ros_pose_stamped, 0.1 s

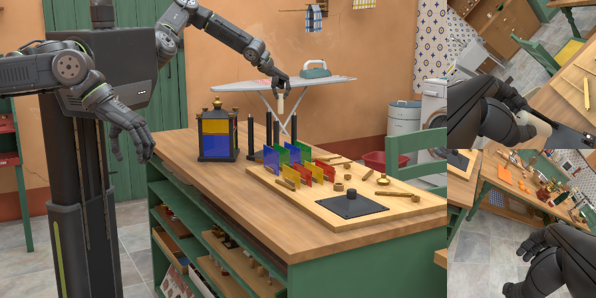R 416 -343 301, 0 0 -100, 94 34 0, 40, tips 13 13 104, 18 66 105, 3 66 106, -10 66 102, -23 68 92. L 293 657 257, 1 0 -100, -68 -73 -1, 15, tips 13 -24 105, 20 -51 105, 5 -53 105, -9 -36 47, -18 -35 43. Base. Camera 1060 -1078 572, -49 83 -26, 86 50 -3
right_pose: {position: {x: 0.4160, y: -0.3425, z: 0.3015}, orientation: {x: -0.573, y: -0.820, z: 0.000, w: 0.000}}
right_gripper: {position: 0.0402}
right_thumb: {thumb_x: 0.0126, thumb_y: 0.0130, thumb_z: 0.1042}
right_index: {index_x: 0.0176, index_y: 0.0657, index_z: 0.1054}
right_middle: {middle_x: 0.0034, middle_y: 0.0660, middle_z: 0.1058}
right_ring: {ring_x: -0.0104, ring_y: 0.0661, ring_z: 0.1023}
right_little: {little_x: -0.0232, little_y: 0.0678, little_z: 0.0919}
left_pose: {position: {x: 0.2926, y: 0.6574, z: 0.2566}, orientation: {x: -0.930, y: 0.368, z: -0.008, w: 0.000}}
left_gripper: {position: 0.0152}
left_thumb: {thumb_x: 0.0127, thumb_y: -0.0241, thumb_z: 0.1048}
left_index: {index_x: 0.0198, index_y: -0.0510, index_z: 0.1055}
left_middle: {middle_x: 0.0055, middle_y: -0.0527, middle_z: 0.1049}
left_ring: {ring_x: -0.0088, ring_y: -0.0357, ring_z: 0.0470}
left_little: {little_x: -0.0183, little_y: -0.0350, little_z: 0.0429}
base: {forward: 0.0000, left: 0.0000, turn_left: 0.000}

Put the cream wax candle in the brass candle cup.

right_pose: {position: {x: 0.4156, y: -0.3426, z: 0.3016}, orientation: {x: -0.573, y: -0.820, z: 0.001, w: 0.000}}
right_gripper: {position: 0.0404}
right_thumb: {thumb_x: 0.0127, thumb_y: 0.0130, thumb_z: 0.1041}
right_index: {index_x: 0.0176, index_y: 0.0659, index_z: 0.1053}
right_middle: {middle_x: 0.0034, middle_y: 0.0659, middle_z: 0.1058}
right_ring: {ring_x: -0.0105, ring_y: 0.0668, ring_z: 0.1022}
right_little: {little_x: -0.0230, little_y: 0.0675, little_z: 0.0919}
left_pose: {position: {x: 0.2527, y: 0.6679, z: 0.2242}, orientation: {x: -0.936, y: 0.351, z: -0.004, w: -0.002}}
left_gripper: {position: 0.0006}
left_thumb: {thumb_x: 0.0142, thumb_y: -0.0368, thumb_z: 0.1015}
left_index: {index_x: 0.0191, index_y: -0.0439, index_z: 0.1028}
left_middle: {middle_x: 0.0053, middle_y: -0.0477, middle_z: 0.1030}
left_ring: {ring_x: -0.0090, ring_y: -0.0359, ring_z: 0.0468}
left_little: {little_x: -0.0180, little_y: -0.0350, little_z: 0.0429}
base: {forward: -0.0002, left: 0.0000, turn_left: 0.000}
